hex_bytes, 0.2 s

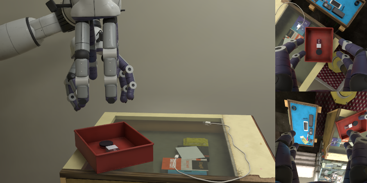R -93 189 848, 0 100 0, -3 0 100, 202, tips 30 -117 235, 29 116 235, -29 116 235, -29 -116 235. L -119 313 1141, 19 92 -36, -90 1 -44, 139, tips 30 83 234, 29 -82 235, -29 -82 235, -29 82 235. Camera 505, -1 25 97, 100 2 0

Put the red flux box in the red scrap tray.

8027FF8008008008010008008008008008008008008008008008008007BF81E7658008008014DE800800800800800800800800800800800800
